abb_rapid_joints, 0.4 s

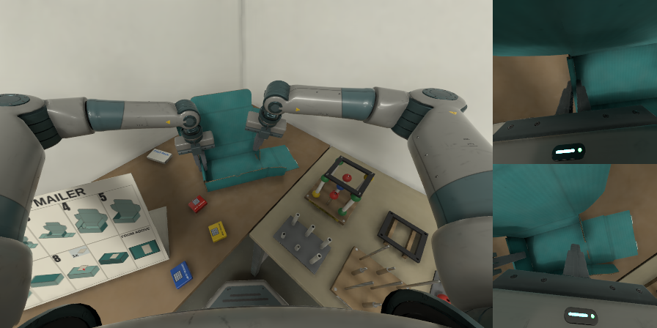R joints 85 29 -92 104 -106 74 -95, 646 -59 116, 24 17 -96, -12 -97 -21, 0. L joints 88 33 -105 100 -95 75 -98, 603 162 46, 0 0 -100, 25 -97 0, 9. Torso joints 754. Base. Head -2 50. Camera 133 -2 624, 64 -2 -77, -4 -100 0
T_ROB_R: MoveAbsJ [85.2,29.1,-91.6,103.5,-106.1,73.9,-95.1], vmax, fine, tool0;
T_ROB_R: g_MoveTo 0.0;
T_ROB_L: MoveAbsJ [88.0,33.5,-104.6,100.3,-95.0,74.7,-97.6], vmax, fine, tool0;
T_ROB_L: g_MoveTo 9.0;
Set_torso [753.9];
Set_base [0.0,0.0,0.0];
Set_head [-2.0,50.0];

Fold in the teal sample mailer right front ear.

T_ROB_R: MoveAbsJ [86.1,37.1,-91.8,111.5,-100.3,76.9,-97.5], vmax, fine, tool0;
T_ROB_L: MoveAbsJ [87.8,33.3,-104.6,99.9,-94.6,74.7,-98.2], vmax, fine, tool0;
T_ROB_L: g_MoveTo 6.7;
